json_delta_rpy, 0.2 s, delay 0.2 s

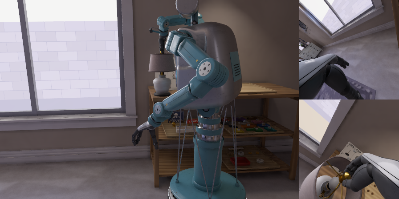R 451 -253 1063, 0 0 -100, 45 -89 0, 15, tips 12 31 124, 25 62 126, 5 60 125. L 191 375 631, 0 0 -100, -100 0 0, 96, tips 15 12 123, 21 -106 124, 4 -106 125. Base. Camera -397 1263 1097, 52 -82 -22, -85 -53 -2

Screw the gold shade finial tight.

{"right": {"grip": 0.22, "thumb": {"thumb_x": 0.3, "thumb_y": -2.4, "thumb_z": 0.3}, "index": {"index_x": -0.1, "index_y": 3.2, "index_z": 1.0}, "middle": {"middle_x": -0.1, "middle_y": 3.3, "middle_z": 0.3}}}
